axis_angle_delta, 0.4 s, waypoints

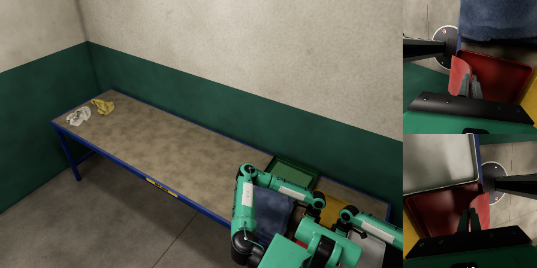R 487 -71 136, -30 -1 -96, -96 -2 30, 6. L 485 78 134, -29 -1 -96, 96 2 -29, 6. Base. Camera -508 53 1470, 64 45 -63, 58 -82 0

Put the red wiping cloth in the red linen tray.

right position: 6.2 0.1 -6.8; rotation: -0.01 1.00 0.00 8.9; gripper: 0.7
left position: 6.1 0.1 -6.9; rotation: -0.02 1.00 -0.01 8.9; gripper: 0.7
